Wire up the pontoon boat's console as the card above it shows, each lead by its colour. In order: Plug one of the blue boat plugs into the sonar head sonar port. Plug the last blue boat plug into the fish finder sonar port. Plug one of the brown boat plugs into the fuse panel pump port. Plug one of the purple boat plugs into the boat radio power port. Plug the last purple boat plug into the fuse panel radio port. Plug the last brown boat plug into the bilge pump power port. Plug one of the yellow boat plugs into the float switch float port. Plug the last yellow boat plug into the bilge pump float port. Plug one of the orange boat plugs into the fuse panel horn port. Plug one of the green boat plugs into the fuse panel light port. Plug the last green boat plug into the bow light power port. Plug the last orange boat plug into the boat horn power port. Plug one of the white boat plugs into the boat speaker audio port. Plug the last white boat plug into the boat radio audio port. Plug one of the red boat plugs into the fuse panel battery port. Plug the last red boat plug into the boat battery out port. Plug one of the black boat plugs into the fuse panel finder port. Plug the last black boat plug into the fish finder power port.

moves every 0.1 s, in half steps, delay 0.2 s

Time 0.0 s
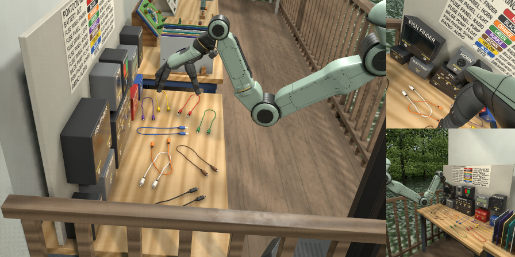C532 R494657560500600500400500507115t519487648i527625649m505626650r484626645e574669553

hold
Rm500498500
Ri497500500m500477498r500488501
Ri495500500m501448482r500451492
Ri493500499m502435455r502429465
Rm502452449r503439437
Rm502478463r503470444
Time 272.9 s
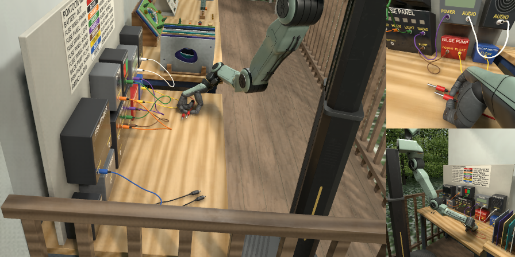C532 R505739654491588453402500518000t522541628i525568630m508551586r487549576e568664603

R500484500i502491496m500500496r500501497
R501468497499504503500t501506497i501493497m500500496r500501497
R498450492500512504500t501504499i500496498m500500497r500501497
R497440486501518506500t501505498i500495497m500501498r500501497
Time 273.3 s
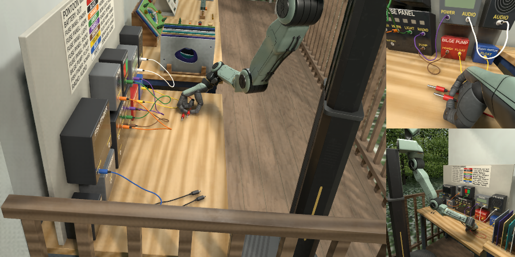C532 R505738654491588453402500518000t522541628i525567631m508552581r487549572e569665603

R495436480502520508500t501506498i501494497m500501498r500501498
R496434477502520508500t501507497i501493496m500502498r500501498
R495434475502520508500t502508497i502492496
R490430471500522509500t502509496i502491495
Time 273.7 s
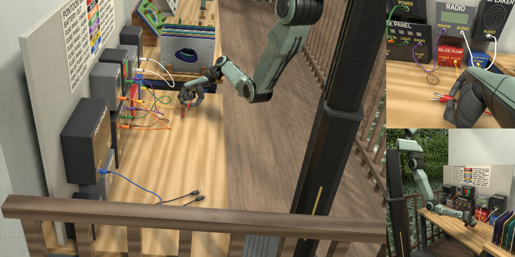C532 R505727652483588455404496528000t522541629i525567631m508552577r486550569e573671591

R486422467500524509500
R485418465503526510500
R484414461503528510500
R483410459504530511500
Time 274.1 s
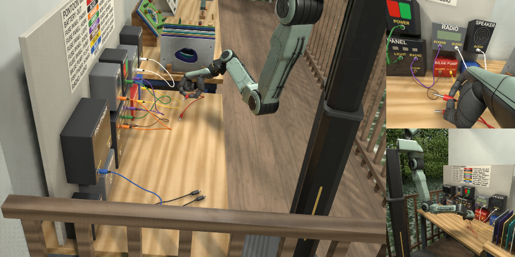C532 R502709645470587462412489546000t522541628i525567631m508554576r486551567e577675577

R481404455506530510500
R481402451508530509500
R480398449508532509500
R481394446509534511500
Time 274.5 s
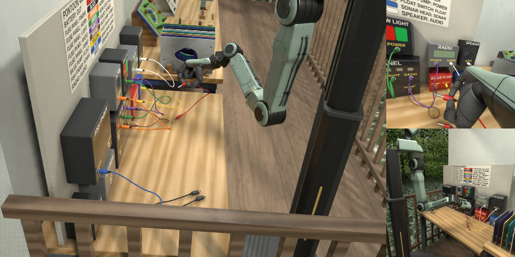C532 R499692638458586472423482562000t522541628i525567631m508554576r486551567e582678563

R482398448507534508500
R483412454503530501500
R483422459501526497500
R482438469497522490500
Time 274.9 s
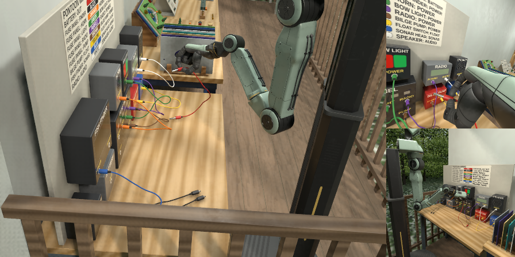C532 R494666626447584493446472579000t522541628i525567631m508554576r486551567e586678553

R488468484496512489500
R494492494
R497500499t502508497i501492496
R501500502499498498500t501505498i500495497r500501500
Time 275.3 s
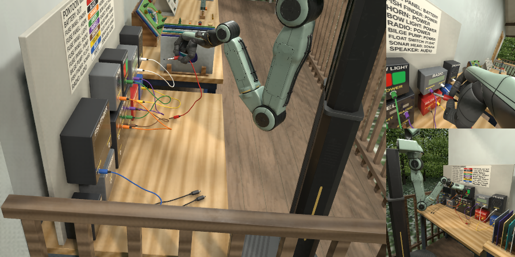C532 R491653620451587501459475588000t522541628i525567631m508554576r486551567e579678560

Rt501504499i500496498
Rr500500501
Rm500500501
hold
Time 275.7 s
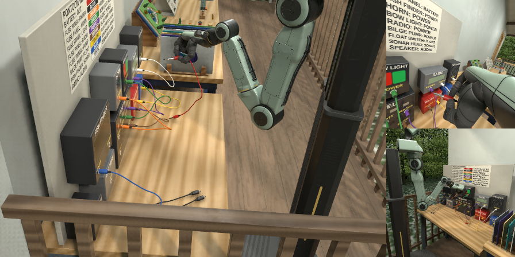C532 R491653620452587500458477588001t522541628i525567631m508554576r486552567e578678561

R499498498
hold
hold
hold
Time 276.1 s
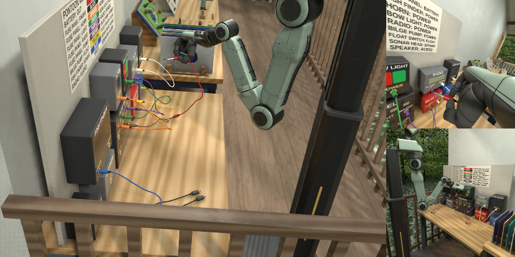C532 R491653620452588500458477587001t522541629i524567631m508554577r486552568e578678561

R497498499501502497500
hold
R500498500502500499500
hold
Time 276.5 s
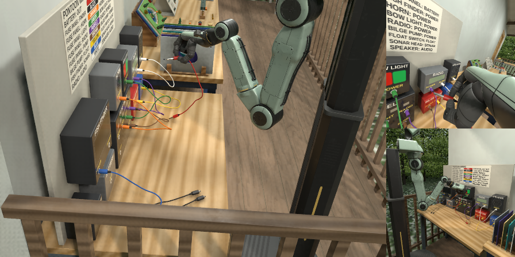C532 R490653619452588500458477588001t522541629i524567631m508554577r486552568e577678561

R500500500
hold
hold
R499498498
hold
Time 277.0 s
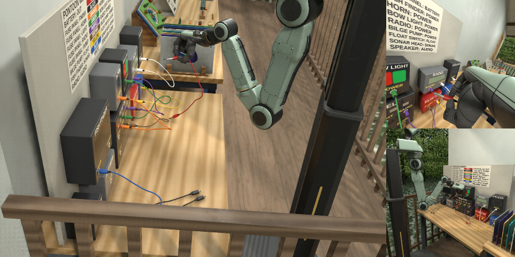C532 R490653619453588501458476587001t522541629i524567631m508554577r486552568e577678561

hold
hold
R491492500494502485500
R482484501489504472500
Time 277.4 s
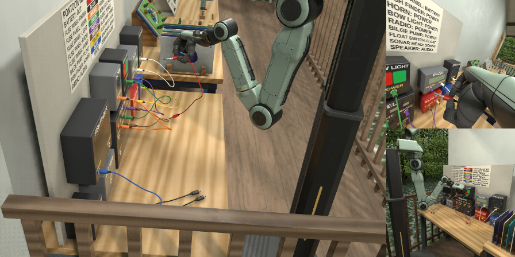C532 R490653619453588501458476588001t522541629i524567631m508554577r486552568e577678561

R477480499487504468500t501505498i501495498
R479474491501502469500t501506497i501494497
R480464481525498472500t501507497i501493497m500500499
R483458470540496473500t501508497i501492496
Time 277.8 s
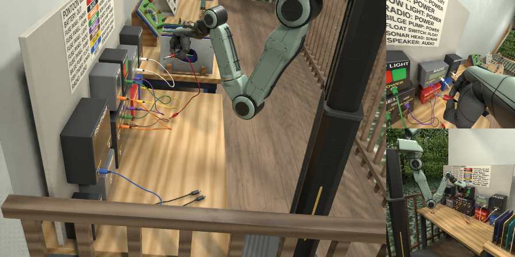C532 R487650619470595496457490590001t522541629i525567631m508554577r486552568e561674571

R491452464541496472500t502509496i502492495
R497452463540496470500r500500499
R509454456536498470500
R522458446533502472500
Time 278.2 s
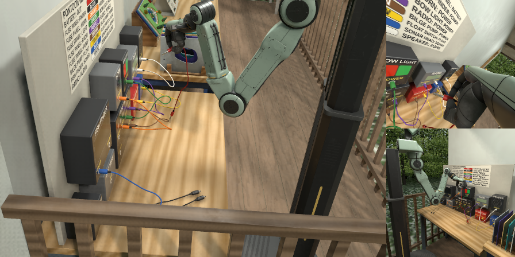C532 R485640613490597523451475584000t522541628i525567631m508554576r486552568e547670568

R529460438531504473500
R533460428527506478500
R536462422524508482500
R536468417520508486500
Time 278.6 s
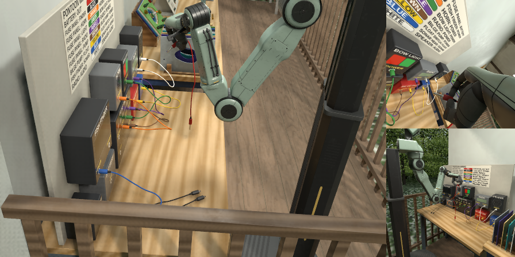C532 R490631604507589544447466577000t522541628i525567631m508554576r486551567e540668556

R534474414517506493500
R534480414516504500500
R531488418519500510500
R528496424523496519500
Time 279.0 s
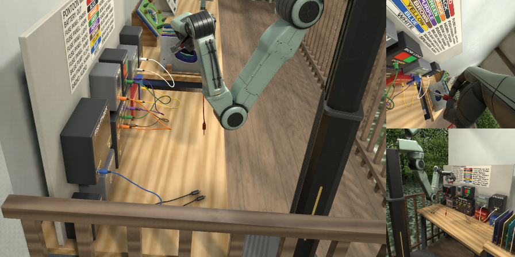C532 R499623584517579559447457573000t522541628i525567631m508554576r486551567e541667541

R527500427522494527500
R530502428516492539500
R530504432508492551500
R529506438497496555500
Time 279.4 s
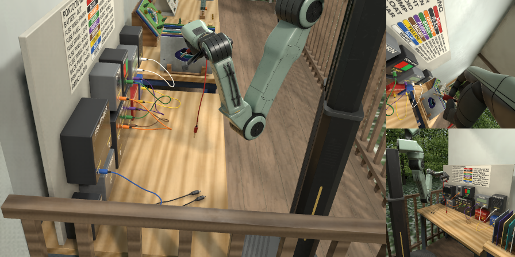C532 R505621567501570571455437563000t522541628i525567631m508554576r486551567e556672534

R527508443486496556500
R521512451476496555500
R514516455471496551500
R501526453472494548500
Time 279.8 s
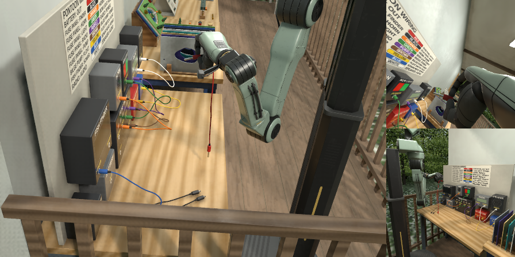C532 R511622553467567567482426565000t522541628i525567631m508554576r486551567e570676536

R484538456476492543500
R458562478483494523500
R433584499486496503500
R428596511485500495500
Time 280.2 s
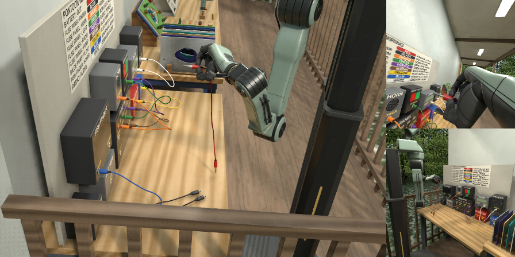C532 R508629542442562553502437577000t522541628i525567631m508554576r486551567e576677539

R434600513486502492500
R443602509488504491500
R453604506489506493500
R458610508490508494500
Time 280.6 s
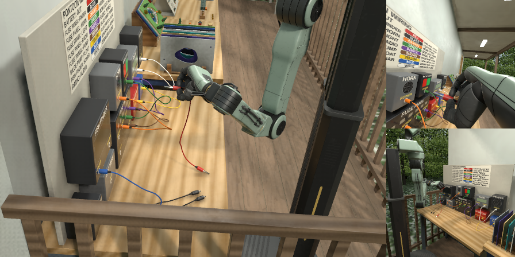C532 R493651544445569547502444583000t522541628i525567631m508554576r486551567e577678545

R462612510492508493500
R463614507494506494500
R463614503
R461612504
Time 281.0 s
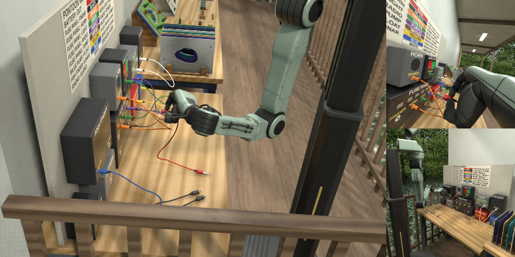C532 R484676546451574547505449586000t522541628i525567631m508554576r486551567e577678547

R460612507
R459614512
R454614517
R450606522
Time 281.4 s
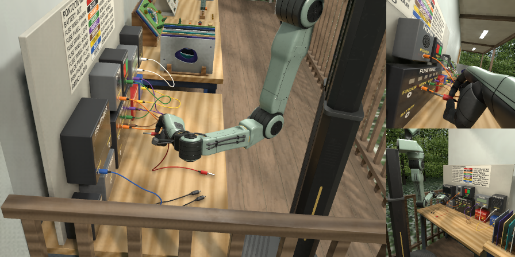C532 R475701547452574547506449586000t522541628i525567631m508554576r486551567e575678546

R449596527
R452574532
R455552535
R468530525
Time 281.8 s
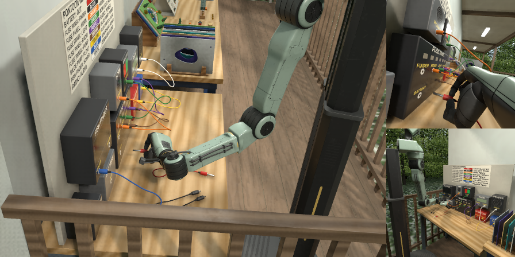C532 R464724552452574547506449586000t522541628i525567631m508554576r486551567e566676543

R485514513
R496504505i501492496
Rt501506498i501494497
Rt500504499i500496498
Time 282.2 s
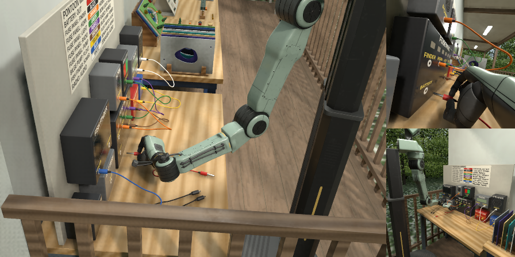C532 R458729557452574546505450586000t522541628i525567631m508554576r486551567e560674541

Rr500500501
R498500501t501505498m500500501
R495498499501504497500
R489496497499506494500
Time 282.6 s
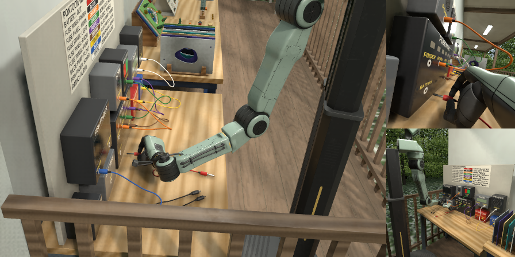C532 R459729557452574546505450586001t521541629i525567631m508554576r486551567e561675541

R485496497498506492500
R483496498501506493500
R484496500500506496500
R487498501
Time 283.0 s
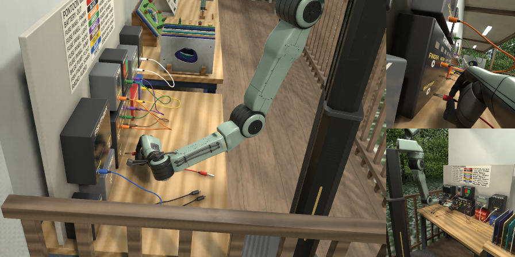C532 R457729557456577547506450586000t522541629i524567631m508554577r486552568e556673540

R491500500
R493500499
R494500501
R494500501
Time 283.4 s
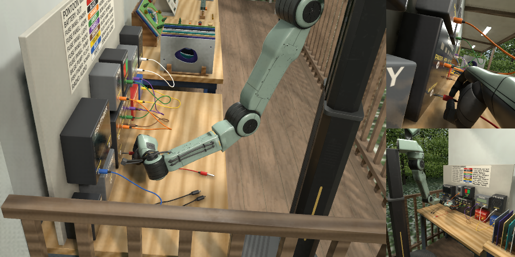C532 R454729557459577548507450586000t522541629i524567631m508554577r486552568e552671538

R491500500
R488500500
R484500500
R484500500
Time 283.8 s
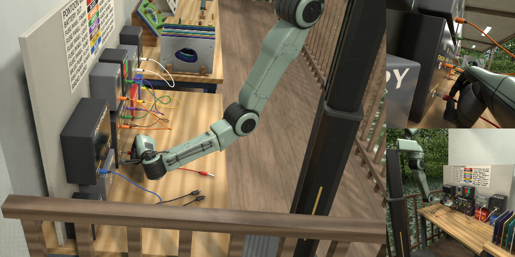C532 R452729557459577548507450586000t522541629i524567631m508554577r486552568e550671537

R489500501
Ri501494497
R496500500t501506498i501493497
Rt502507497i502492496m500500499
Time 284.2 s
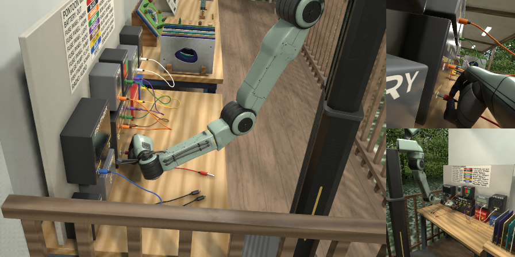C532 R450729557459577548507450586000t521541628i524567631m508554577r486552568e547669537

Rt502509496i502491495
Rt503515494i503486492m500500501r500500501
R495500499501498502500t504520490i504481488m500500501
R493498499i504480487r499500500
R489498501t504520489m500500499r500500499
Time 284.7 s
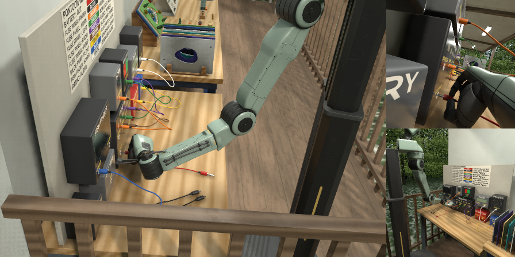C532 R449729557459577548507450586000t521541628i525567631m508554576r486552568e547669537

R487498501
R486498499
R483498498499500503500
R480498497
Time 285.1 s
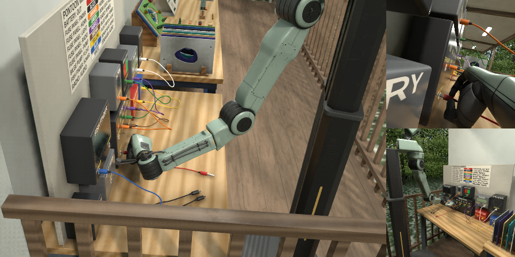C532 R448729557458577548507450586000t521542628i525567631m508554576r486551568e546669536

R477498499
R477498499
R479498500
R481498499
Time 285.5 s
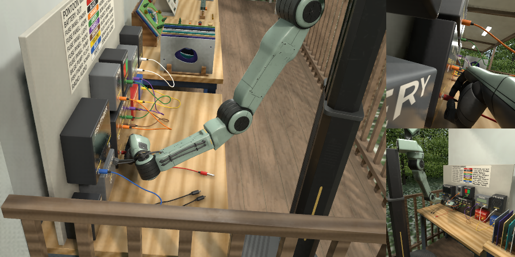C532 R446729557457576548508450586000t521542628i524567631m508554576r486551568e543667535

R479496500
hold
hold
hold
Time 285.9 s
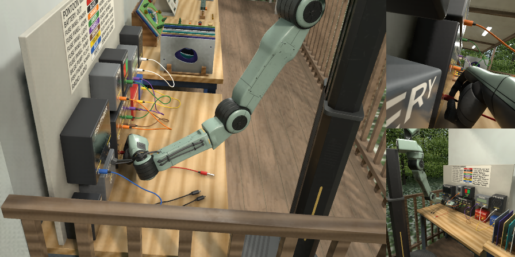C532 R445729557458577548508450586000t520542628i524567631m508554576r486551568e542666535

R490496499
R499496498t504515493i503484491
R500496500t501505498i501494497
Rt499500500i499500500
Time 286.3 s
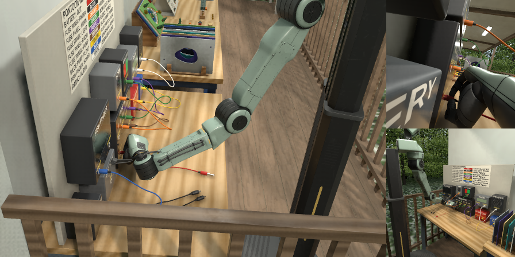C532 R445729557457576548508450586000t520542628i524567631m508554576r486551568e542667535

Rt499499500i499501500
Rt500499499
Ri500501499
Rt500497499i499504499
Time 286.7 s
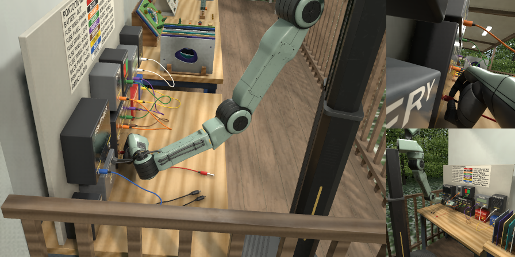C532 R445728557457576548508450586001t519541629i524568632m508554576r486551568e543667535

Rt501493500i498510499m500499504r500499503
Rt502491501m500500507r500498507
Rt502495501i499505500m500500507r500497508
R503498498t502500501i500501500m500500507r500498508
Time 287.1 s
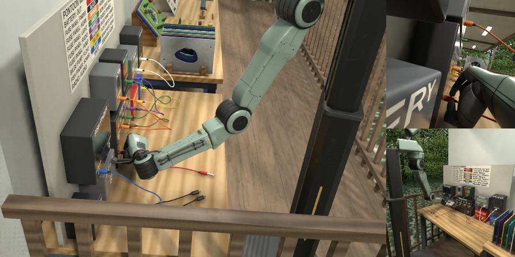C532 R444728557457576548508450586006t519537628i524573631m508554577r486551568e543667535

R525488491t501503500m500499506r500499505
R547480482500498500500m500499506r500500503
R548478479497488499500r500500502
R537480481496476500500
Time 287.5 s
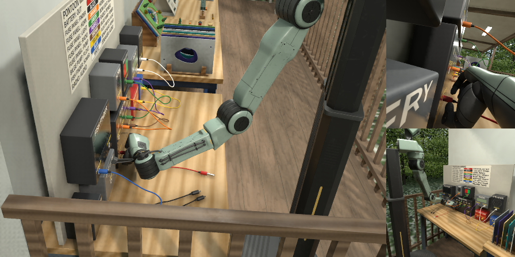C532 R445727556457577548507450586013t522533629i523578631m508553585r487548577e546669536

R530484480496468500500
R527484475493460499500
R525482472492456498500
R525476467492450498500
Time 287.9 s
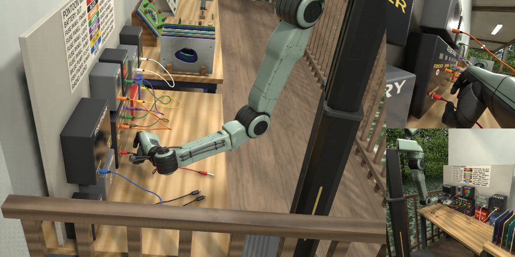C532 R455723551451578538493453588011t522535628i523578631m508552589r487548580e564675542

R522472462490442499500
R520472459489440497500
R519472457490440494500
R517474458491444496500
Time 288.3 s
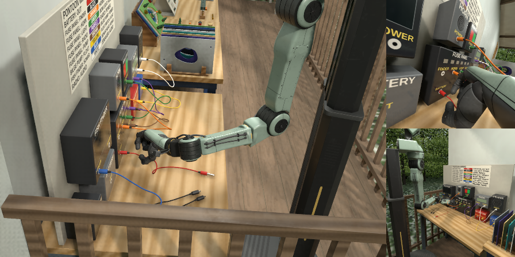C532 R460718542443581512459459581011t522535628i523578631m508552590r487548580e584678553

R514478464493452495500
R511482466494456494500
R508484470495460496500
R507486473495464496500
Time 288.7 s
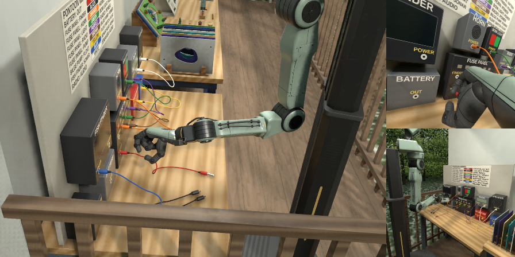C532 R464712532449584484427467560011t522535628i523578631m508552590r487548580e598678559

R506486474494464494500
R506486474494464494500
R508486470497464495500
R510484469499464494500
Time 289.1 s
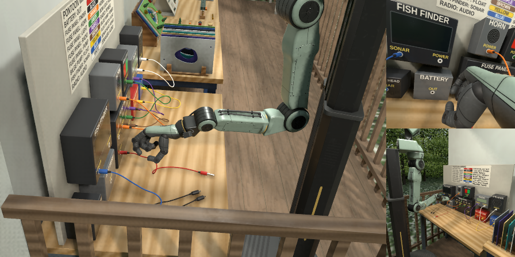C532 R467709524460585467411472537011t522535628i523578631m508552590r487548580e601677558

R512486468498460492500
R517486465497454490500
R520484463499450489500
R529486470500444488500
